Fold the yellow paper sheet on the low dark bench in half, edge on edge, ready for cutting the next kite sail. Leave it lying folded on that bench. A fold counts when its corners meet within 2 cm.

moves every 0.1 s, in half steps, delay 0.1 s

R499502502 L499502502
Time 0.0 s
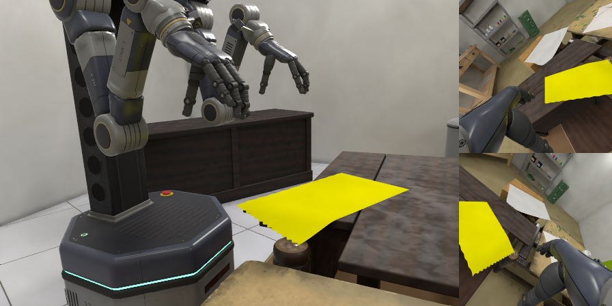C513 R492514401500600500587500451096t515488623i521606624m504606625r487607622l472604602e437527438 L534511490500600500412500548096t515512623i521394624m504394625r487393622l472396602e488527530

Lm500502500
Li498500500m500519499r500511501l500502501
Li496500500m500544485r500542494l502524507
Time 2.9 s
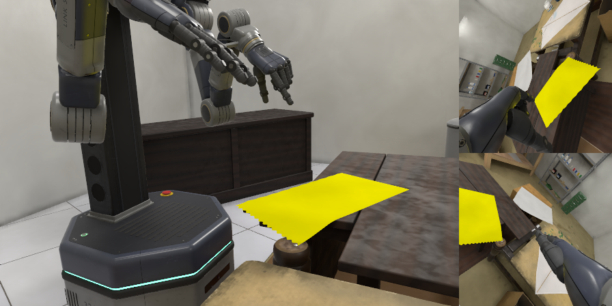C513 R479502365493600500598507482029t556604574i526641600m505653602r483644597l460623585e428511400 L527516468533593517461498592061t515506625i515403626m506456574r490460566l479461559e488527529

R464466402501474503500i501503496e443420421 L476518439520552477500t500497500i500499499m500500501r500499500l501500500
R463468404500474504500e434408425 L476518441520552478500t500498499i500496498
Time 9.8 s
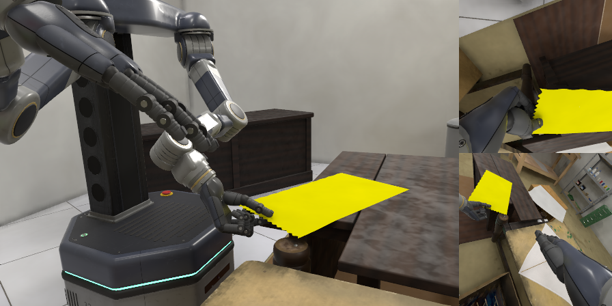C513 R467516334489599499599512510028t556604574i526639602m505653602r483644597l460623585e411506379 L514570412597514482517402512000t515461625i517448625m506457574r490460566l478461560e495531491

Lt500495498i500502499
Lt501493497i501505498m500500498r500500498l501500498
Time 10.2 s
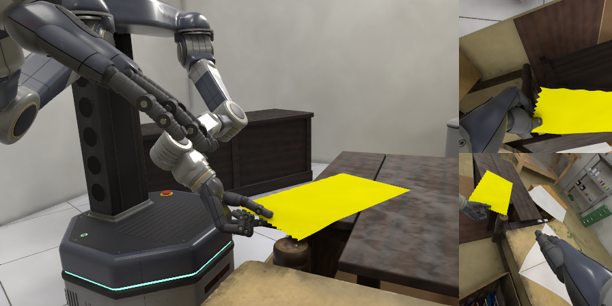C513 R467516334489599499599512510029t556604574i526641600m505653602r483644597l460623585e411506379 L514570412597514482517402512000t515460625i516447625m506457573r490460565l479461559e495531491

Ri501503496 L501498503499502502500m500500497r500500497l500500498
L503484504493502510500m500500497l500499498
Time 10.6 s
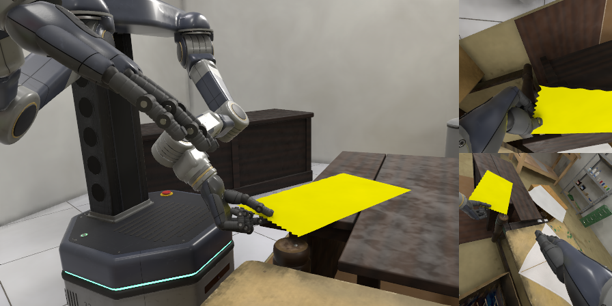C513 R467516334489599499599512510028t556604574i527640601m505653602r483644597l460623585e411506379 L514567412596519480522404516000t515460625i516447626m506456569r491460562l479460556e498532494

Ri500503496 L510456507481500529500
L513456509480500528500
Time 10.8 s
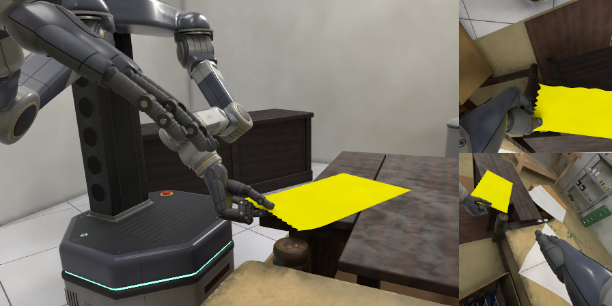C513 R467516334489599499599512510028t556604574i527640601m505653602r483644597l460623585e411506379 L515563412594528479533408523000t515460625i516447626m506456568r490459561l479460555e501534497

L516454512480500526500
L520452514482500527500
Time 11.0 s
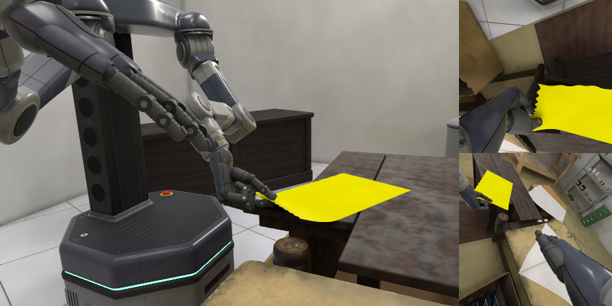C513 R467516334489599499599512510028t556604574i526640601m505653602r483644597l460623585e411506379 L516558413590536476542414530000t514460625i516447626m506456568r490459561l479460555e503535501

L522452515482500527500
L525452517482498527500
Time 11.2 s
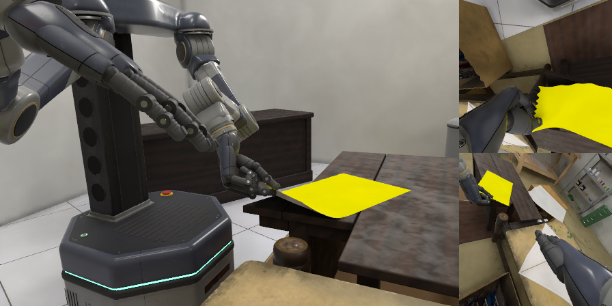C513 R467516334489599499599512510028t556604574i526641601m505653602r483644597l460623585e411506379 L518553415586544473551422535000t514460625i516447626m506456568r490459561l479460555e505536504

L526454520480498526500
L528458520480500528500
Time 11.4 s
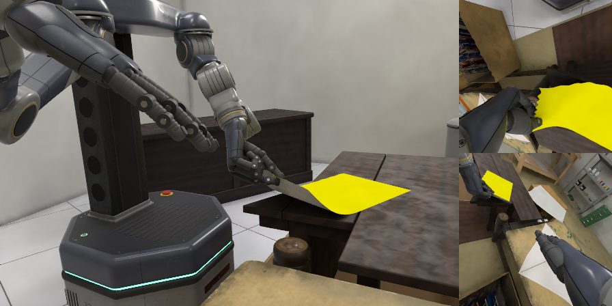C513 R467516334489599499599512510028t556604574i526641601m505653602r483644597l460623585e411506379 L521548417581551470559430541000t514460625i516447626m506456568r490459561l479460555e507537507

L530460521481500529500
L531464522482500527500
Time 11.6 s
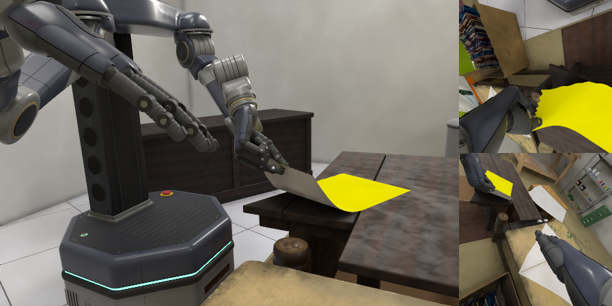C513 R467516334489599499599512510028t556604574i526641601m505653602r483644597l460623585e411506379 L524543419575557466566441546000t514460625i516447626m506456568r490459561l479460555e508537509

L533468523482500527500
L533468523480500526500
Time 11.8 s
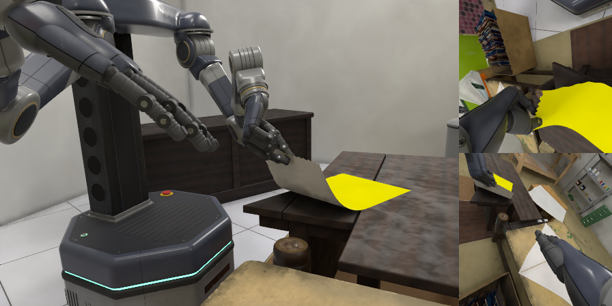C513 R467516334489599499599512510028t556604574i526641601m505653602r483644597l460623585e411506379 L527539421568562462572451550000t514460625i516447626m506456568r490459561l479460555e509538512

L531470522480500526500
Ri500499500 L522482515489500517500
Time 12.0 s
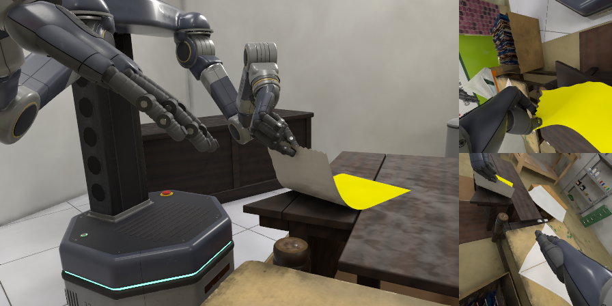C513 R467516334489599499599512510028t556604574i526641601m505653602r483644597l460623585e411506379 L531536423562565456576463553000t514460625i516447626m506456568r490459561l479460555e510539514

Ri500503496 L508494506497500505500
hold
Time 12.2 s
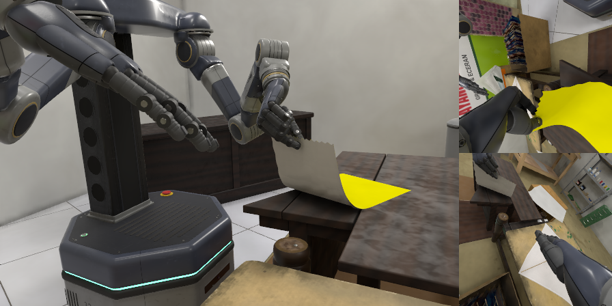C513 R467516334489599499599512510028t556604574i526639602m505653602r483644597l460623585e411506379 L532534424558567454578469554000t514460625i516447626m506456568r490459561l479460555e510539515

hold
hold
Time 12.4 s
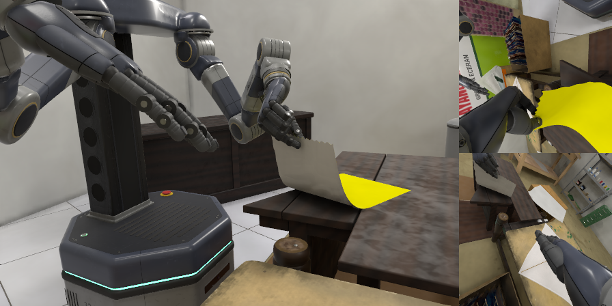C513 R467516334489599499599512510028t556604574i526641601m505653602r483644597l460623585e411506379 L532534424559567455578469554000t514460625i516447626m506456568r490459561l479460555e510539515

hold
L498502504
Ri500499500
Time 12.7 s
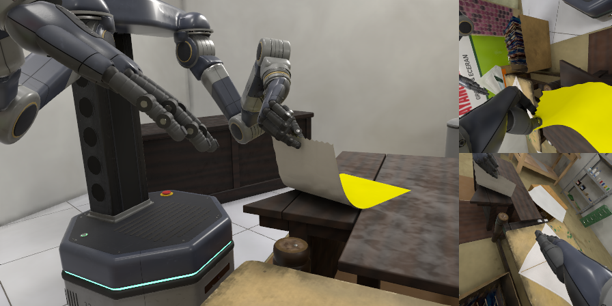C513 R467516334489599499599512510028t556604574i526641601m505653602r483644597l460623585e411506379 L532534424559567455578469554000t514460625i516447626m506456568r490459561l479460555e510539515

Ri501503496 L499502502
hold
hold
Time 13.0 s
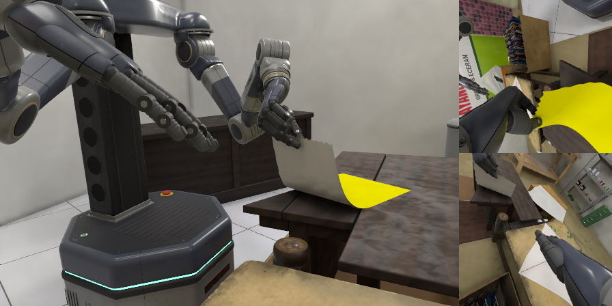C513 R467516334489599499599512510028t556604574i527640601m505653602r483644597l460623585e411506379 L532534425559567455578468554000t514460625i516447626m506456568r490459561l479460555e510539515

hold
Ri500503496
Ri500499500
R504500506i500503496 L503500504497500501500
R522508533500506496500 L521488512492500512500
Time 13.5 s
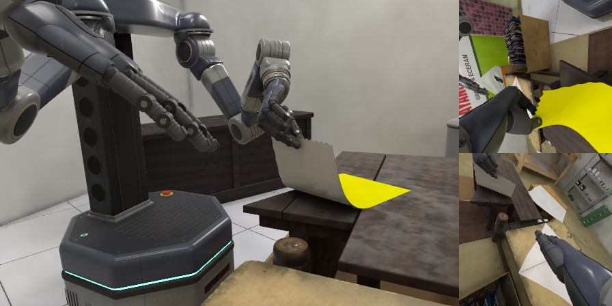C513 R467516334489599499599512510028t556604574i526639602m505653602r483644597l460623585e412506379 L532534425559567454578469554000t514460625i516447626m506456568r490459561l479460555e510539515

R543518566497512492500 L539476524485500522500
R553522582496514489500 L549472531482502527500
